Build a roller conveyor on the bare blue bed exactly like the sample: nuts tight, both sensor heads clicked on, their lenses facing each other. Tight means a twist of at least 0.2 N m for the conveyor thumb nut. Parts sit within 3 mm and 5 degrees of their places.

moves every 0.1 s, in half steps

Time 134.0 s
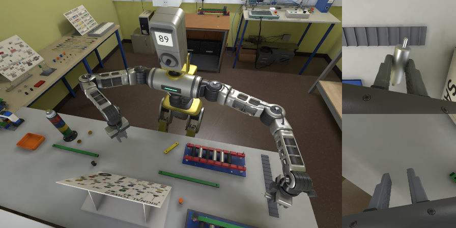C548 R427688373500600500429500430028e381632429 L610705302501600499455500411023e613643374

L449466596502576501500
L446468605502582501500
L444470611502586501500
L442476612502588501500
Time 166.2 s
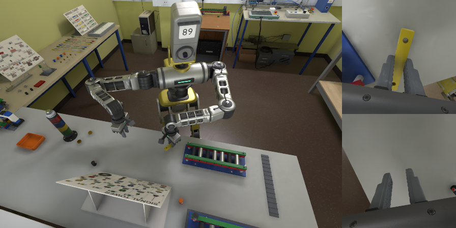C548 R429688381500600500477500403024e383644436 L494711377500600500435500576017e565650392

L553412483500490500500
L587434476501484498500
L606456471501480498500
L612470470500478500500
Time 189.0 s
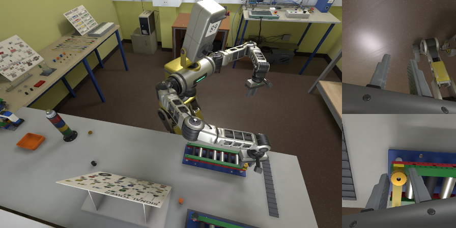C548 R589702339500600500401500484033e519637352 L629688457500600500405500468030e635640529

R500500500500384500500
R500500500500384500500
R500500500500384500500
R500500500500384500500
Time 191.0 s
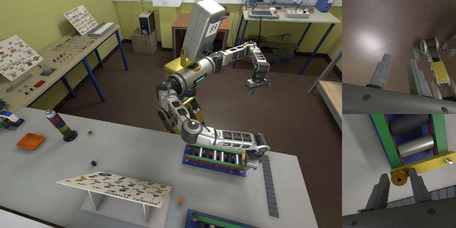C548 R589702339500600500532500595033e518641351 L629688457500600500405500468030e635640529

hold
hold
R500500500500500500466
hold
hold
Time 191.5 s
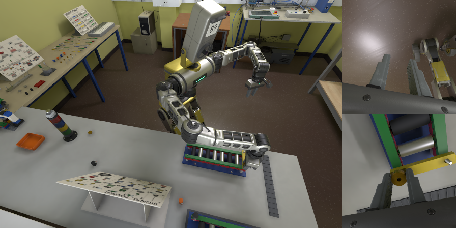C548 R589702339500600500532500595024e518641351 L629688457500600500405500468030e635640529

hold
R500500500500528500500
R500500500500574500500
R500500500500606500500e502492501
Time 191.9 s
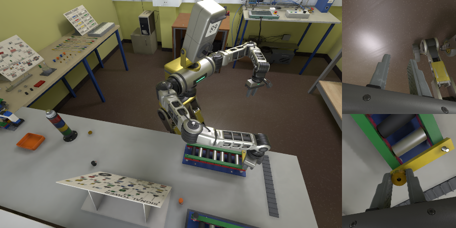C548 R589702339500600500564500576024e518641351 L629688457500600500405500468030e635640529

R500500500500616500500
R500500500500616500500
R500500500500616500500
R500500500501618498500
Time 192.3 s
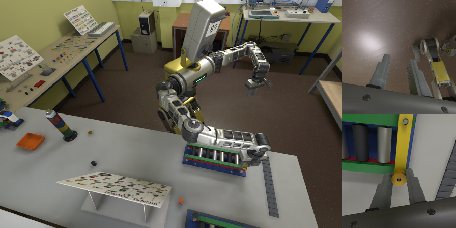C548 R589702339500600500600500509024e519640351 L629688457500600500405500468030e635640529

R500500500501618498500
R500500500500616500500
R500500500500616500500
R500500500500616500500e499490502
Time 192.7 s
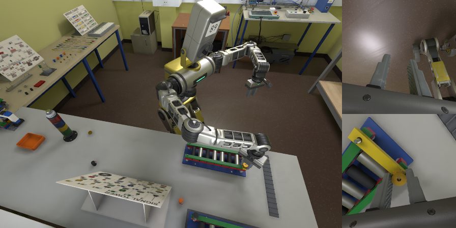C548 R589702339500600500561500420024e519640351 L629688457500600500405500468030e635640529

R498500499500618500500
R498500499500618500500
R500500500500616500500
R500500500500616500500
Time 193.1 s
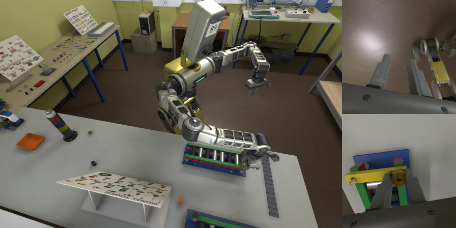C548 R589702339500600500476500403024e519638352 L629688457500600500405500468030e635640529

R500500500500618500500
R500500500500618500500
R500500500500616500500
R500500500500616500500
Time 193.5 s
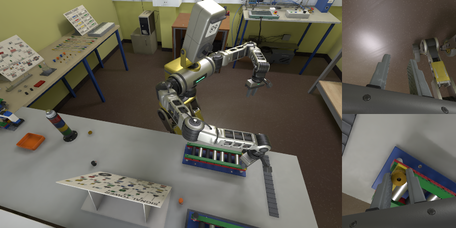C548 R589702339500600500409500459024e519638352 L629688457500600500405500468030e635640529

R500500500500616500500
R500500500500616500500e499488502
R500500500500618500500
R500500500500618500500
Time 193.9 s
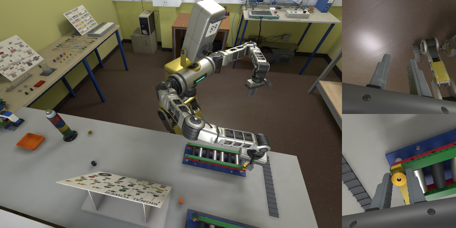C548 R589702339500600500411500546024e519636352 L629688457500600500405500468030e635640529

R500500500500616500500
R500500500500616500500
R500502500500616500500
R500502500500590500510
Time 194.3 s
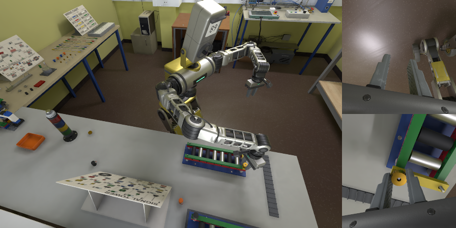C548 R589702339500600500477500597024e519635352 L629688457500600500405500468030e635640529

R500500500500544500500
hold
R500500500
R500500500500472500500
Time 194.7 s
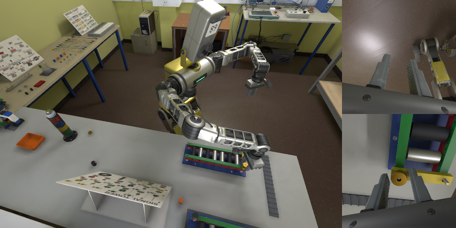C548 R589702339500600500485500599034e519635352 L629688457500600500405500468030e635640529

R500500500500424500500
R500500500500394500500
R500500500500384500500
R500500500500384500500
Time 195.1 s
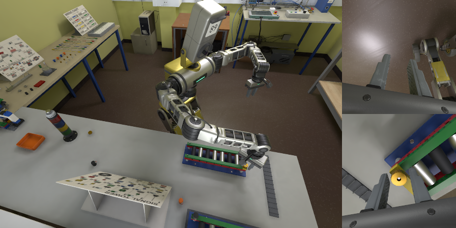C548 R589702339500600500419500558034e519636352 L629688457500600500405500468030e635640529

R500500500500384500500
R500502500500382500500
R500500500498382499500
R500500500498384499500
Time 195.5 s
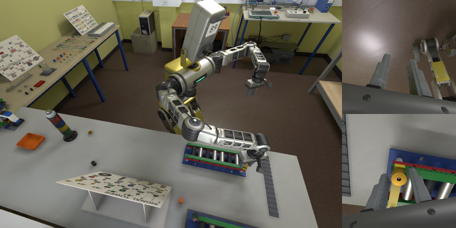C548 R589702339500600500404500473034e519638352 L629688457500600500405500468030e635640529

R500500500500384500500e500500500
R500500500500384500500
R500500500500384500500
R500500500500384500500
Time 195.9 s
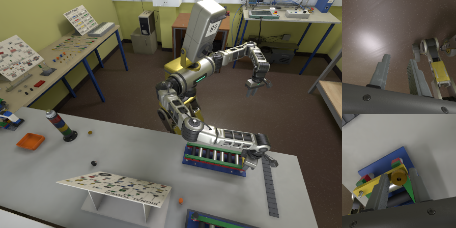C548 R589702339500600500461500408034e519638352 L629688457500600500405500468030e635640529

R500500500500382500500
R500500500500382500500
R500500500500384500500
R501500498500384500500
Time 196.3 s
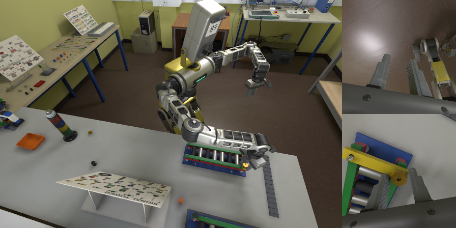C548 R589702339500600500548500412034e519639351 L629688457500600500405500468030e635640529

R500500500500384500500
R500500500500384500500
R500500500500382500500
R500500500500382500500
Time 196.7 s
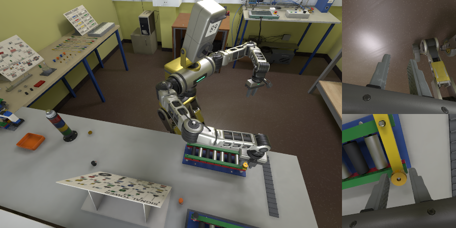C548 R589702339500600500598500483034e518640351 L629688457500600500405500468030e635640529

R500500500500384500500e502496501
R500500500500384500500
R500500500500384500500
R500500500500384500500
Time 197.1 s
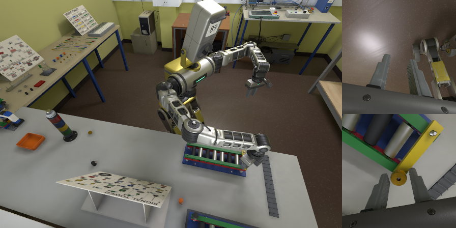C548 R589702339500600500575500566034e519640351 L629688457500600500405500468030e635640529

R498500499500382500500
R500500500500410500500
R500500500500458500500
hold
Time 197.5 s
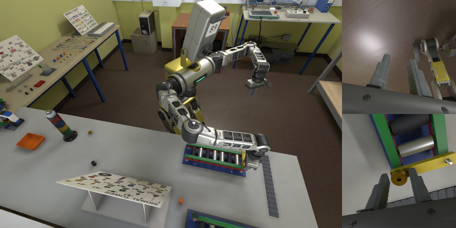C548 R589702339500600501532499595034e518641351 L629688457500600500405500468030e635640529

R500500500
hold
R500500500498500499466
hold
hold
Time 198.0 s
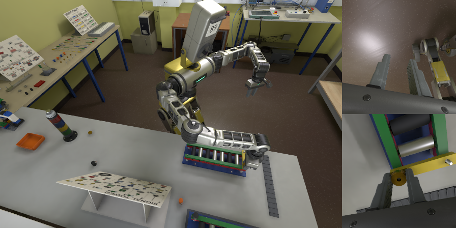C548 R589702339500600500532500595024e518641351 L629688457500600500405500468030e635640529

hold
R500500500500528500500
R500500500500574500500
R500500500500606500500
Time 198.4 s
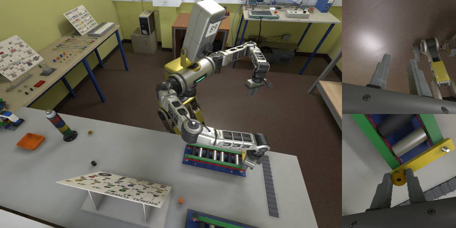C548 R589702339500600500564500577023e518641351 L629688457500600500405500468030e635640529

R500500500502616501500
R500500500502616501500
R500500500500616500500e502490501
R500500500500616500500
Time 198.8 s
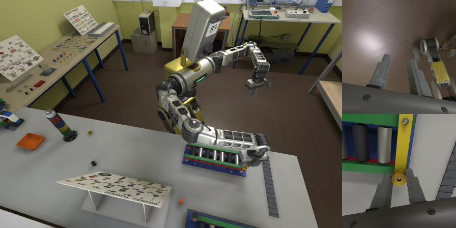C548 R589702339500600500600500509023e519640351 L629688457500600500405500468030e635640529

R500500500500618500500
R500500500500618500500
R500500500500616500500
R500500500500616500500
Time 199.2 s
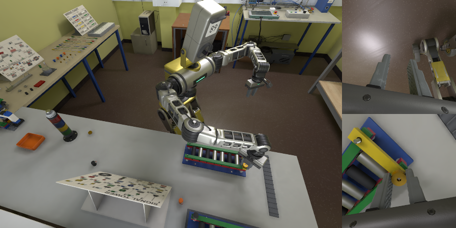C548 R589702339500600500561500420023e519640352 L629688457500600500405500468030e635640529

R500500500500618500500
R500500500500618500500
R500500500500616500500
R500500500500616500500
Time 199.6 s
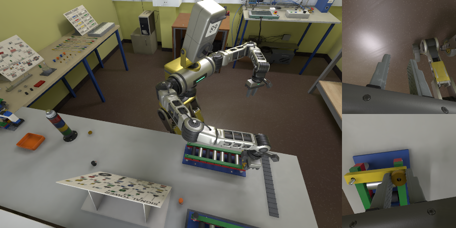C548 R589702339500600500476500403023e519639352 L629688457500600500405500468030e635640529

R500500500500616500500e502492501
R500500500500618500500
R500500500500618500500
R500500500500616500500
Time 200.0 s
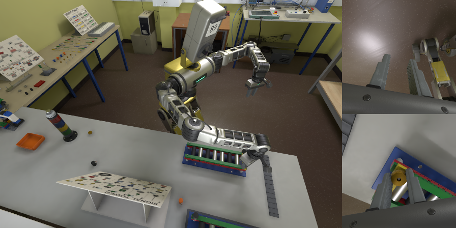C548 R589702339500600500409500459023e519638352 L629688457500600500405500468030e635640529

R500500500500616500500
R500500500500618500500
R500500500500618500500e499490502
R500500500500616500500
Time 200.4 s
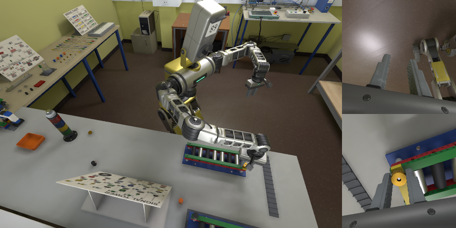C548 R589702339500600500411500545023e519637352 L629688457500600500405500468030e635640529

R500500500500616500500
R500500500500616500500
R500500500500616500500
R500500500500590500510
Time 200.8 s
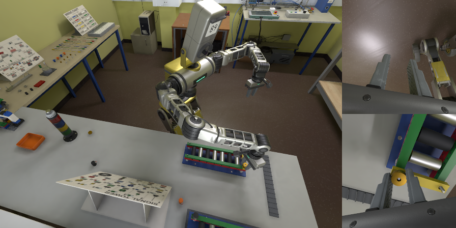C548 R589702339500600500477500597023e519636352 L629688457500600500405500468030e635640529

R500500500500544500500
hold
hold
R500500500500472500500
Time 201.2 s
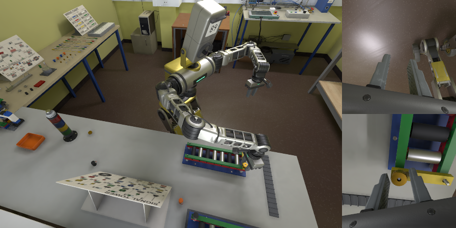C548 R589702339500600500485500599033e520635352 L629688457500600500405500468030e635640529

R500500500500424500500
R500500500500394500500
R500502500500386500500
R500502500500384500500
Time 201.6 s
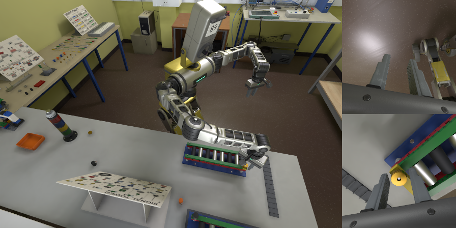C548 R589702339500600500419500559033e519637352 L629688457500600500405500468030e635640529

R498500499500382500500
R500498500500382500500e500500500
R500500500500384500500
R500500500500384500500
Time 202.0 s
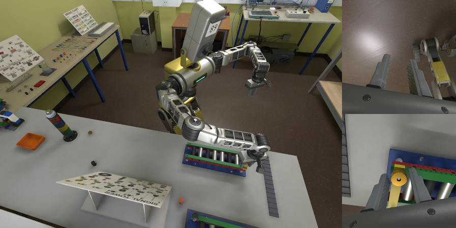C548 R589702339500600500401500484033e519637352 L629688457500600500405500468030e635640529

R500500500500384500500
R500500500500384500500
R500500500500384500500
R500500500500384500500
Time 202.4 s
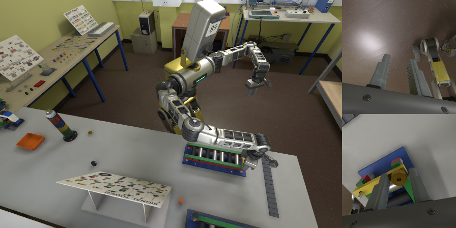C548 R589702339500600500461500408033e519639352 L629688457500600500405500468030e635640529

R500500500500384500500
R500500500500382500500
R500500500500382500500
R500500500500384500500
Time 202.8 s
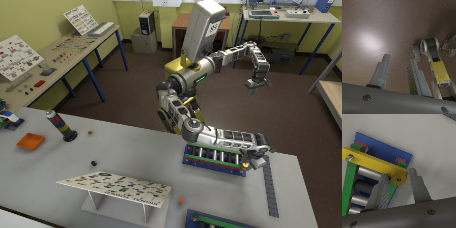C548 R589702339500600500547500412033e519640352 L629688457500600500405500468030e635640529

R500500500500384500500
R500500500500384500500e500498500
R500500500500384500500
R500498500500384500500
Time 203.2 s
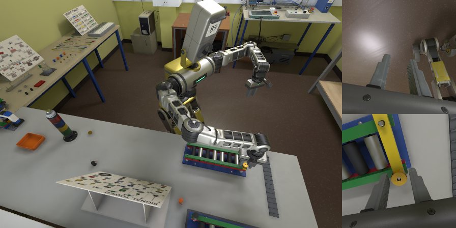C548 R589702339500600500596500471033e518640351 L629688457500600500405500468030e635640529

R500500500500384500500
R500500500500382500500
R500500500499382502500
R500500500499384502500
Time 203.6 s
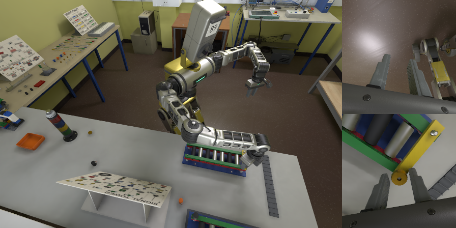C548 R589702339500600500576500566033e518641351 L629688457500600500405500468030e635640529

R500500500500384500500
R500500500500410500500
R500500500500458500500
hold
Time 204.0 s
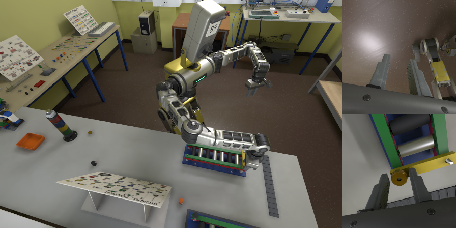C548 R589702339500600500533500594033e518641351 L629688457500600500405500468030e635640529

hold
R500500500500500500466
hold
hold
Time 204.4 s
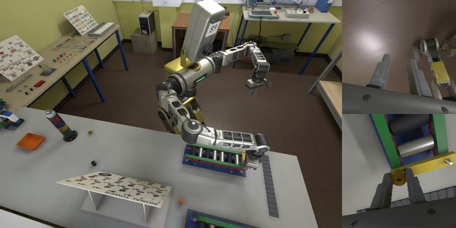C548 R589702339500600500533500595023e518641351 L629688457500600500405500468030e635640529

hold
R500500500500508500500
R500500500500550500500
R500500500500594500500
